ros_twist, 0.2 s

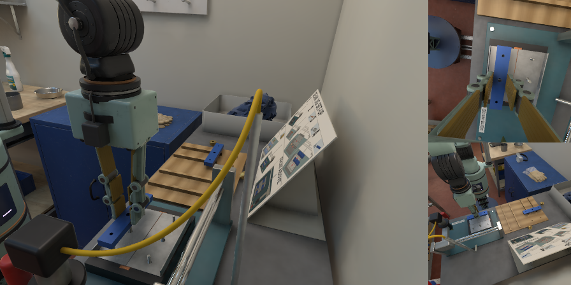R 638 -38 89, 0 0 -100, 100 0 0, 29. Camera 899 -373 439, -23 87 -44, 96 28 5

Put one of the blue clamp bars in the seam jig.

twist: {linear: {x: 0.007, y: 0.000, z: -0.021}, angular: {x: 0.00, y: 0.00, z: 0.00}}
gripper: {position: 0.000}
